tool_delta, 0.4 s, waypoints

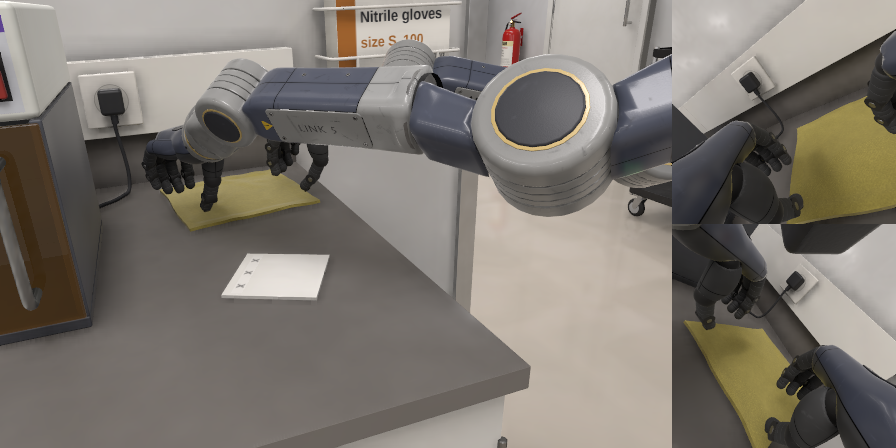R -75 233 777, -29 92 27, -81 -38 45, 35, tips 15 22 124, 21 72 125, 4 72 125, -12 73 122, -27 74 109. L -204 232 708, -20 91 35, 64 39 -66, 35, tips 15 -21 124, 21 -72 125, 4 -72 125, -12 -73 122, -27 -74 109. Camera 277, -2 38 93, 100 4 0

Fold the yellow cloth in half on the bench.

R500500500500500500499t500500500m500499500r500500500l500500500 L502501499t500500500i500500500m500500500r500500500l500500500
